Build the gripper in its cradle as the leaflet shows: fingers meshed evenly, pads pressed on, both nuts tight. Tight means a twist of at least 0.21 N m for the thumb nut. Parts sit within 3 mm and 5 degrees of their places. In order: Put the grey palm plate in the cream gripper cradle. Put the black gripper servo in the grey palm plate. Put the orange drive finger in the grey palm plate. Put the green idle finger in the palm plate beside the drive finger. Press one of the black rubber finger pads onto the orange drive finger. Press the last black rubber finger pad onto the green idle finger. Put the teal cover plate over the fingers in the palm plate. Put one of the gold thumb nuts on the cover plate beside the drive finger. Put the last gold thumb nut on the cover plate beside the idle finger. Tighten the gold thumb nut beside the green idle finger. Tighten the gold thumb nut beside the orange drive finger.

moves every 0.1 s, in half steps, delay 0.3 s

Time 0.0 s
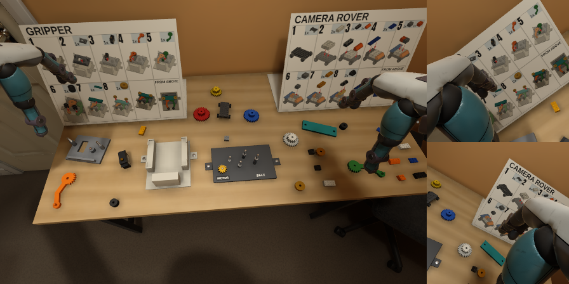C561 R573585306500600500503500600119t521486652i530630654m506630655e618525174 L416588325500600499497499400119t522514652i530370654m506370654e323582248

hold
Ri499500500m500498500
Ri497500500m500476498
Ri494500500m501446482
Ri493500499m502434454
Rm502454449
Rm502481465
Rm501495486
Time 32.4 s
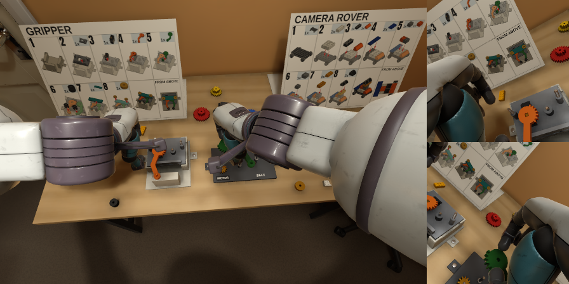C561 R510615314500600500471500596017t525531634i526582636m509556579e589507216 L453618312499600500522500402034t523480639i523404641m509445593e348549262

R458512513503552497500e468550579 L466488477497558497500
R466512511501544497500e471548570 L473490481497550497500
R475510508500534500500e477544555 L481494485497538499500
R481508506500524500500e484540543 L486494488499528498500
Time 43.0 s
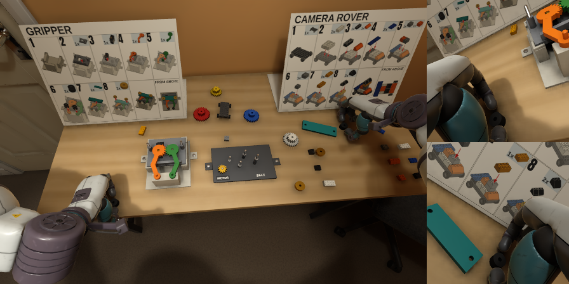C561 R614647350499600502492498600017t524530633i526581635m509555593e601573214 L432649285499600502534502406017t524469634i526419635m509445593e331563269

Rt499504500i500495500 L500502500t500496500i500505500
Rt500504500i501495500 Lt499496500i500505500
Rt500500499i500499499 Lt500499499i501502499
R500502500t501503498i501496497m500500497 Lt500496498i501504497m500500497
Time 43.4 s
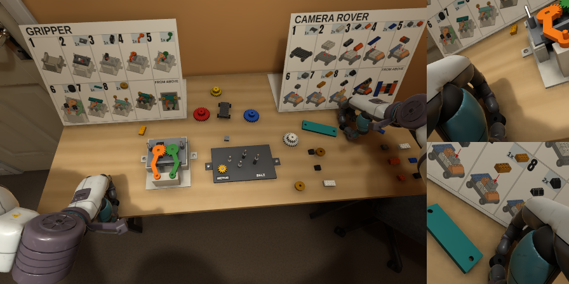C561 R614647350500600502492498600008t524536633i527574635m509555593e601573214 L432648285499600502534502406008t524464633i527426635m509445593e331563269

Rt501507497i501493496m500499496 Lt501493496i502507495m500501496
Rt501508497i501493496 Lt501493497m500500496
R500498500t501509497i502491496m500500496 L500498500t501492498i502509496m500500496
R500486500m500500496 L500484500i501510496m500500496
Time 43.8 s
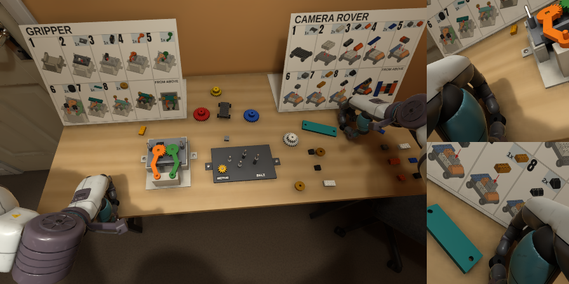C561 R614647350500600502492498600007t524536633i527573636m509555593e601573214 L432648285499600502534502406007t524464633i527427636m509445593e331564269

R498466501m500500496 L500464500m500500496
R496440499m500500496e503490497 L500436500m500500496e492458488
R488424495500498500500e503478489 L503412501e491444484
R468428485500494500500m500500496e506474479 L519410507500502500500m500500496e505444490
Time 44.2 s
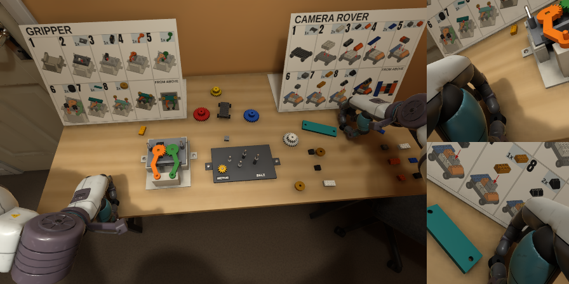C561 R614646350499600502492498600005t524538633i527572635m509554587e601572214 L432647285499600502534502406006t525462633i528427636m509446586e331563268

R440438477500488500500e511478469 L536424516500504500500e525456500
R412458467497484499500m500501497e515488462 L565446532500506500500e553470517
R391470459498480501500 L588466546500506500500t500492497m500499498e574476529
R381480453498476501500 L599484549500508500500
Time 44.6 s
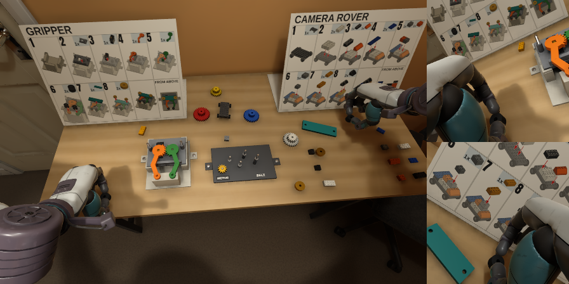C561 R610632349500600502490498599005t525538633i528572635m509554582e602568211 L433631286500600502534502406006t525463633i527428636m509446582e330553266

R379480454499476503500 L597494547500508500500
R376480453497476503500 L579506538500506500500
R374478453496476501500 L555516527502506499500e550510518
R374478453498476501500 L528526514e522508510
